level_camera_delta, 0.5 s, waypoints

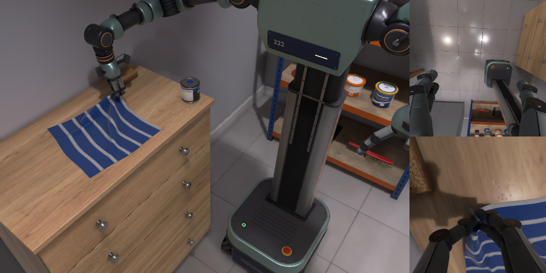R -330 795 1084, 6 100 7, 65 2 -76, 0, tips 0 -8 145, 12 4 147, -12 4 147. L 395 567 514, 0 100 0, -80 0 60, 126, tips 0 75 145, 12 -74 147, -12 -74 147. Camera 854, -1 68 73, 100 1 0

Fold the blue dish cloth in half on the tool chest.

R527445459499539504500t500520490i500485493m500483491 L501500500500500500500
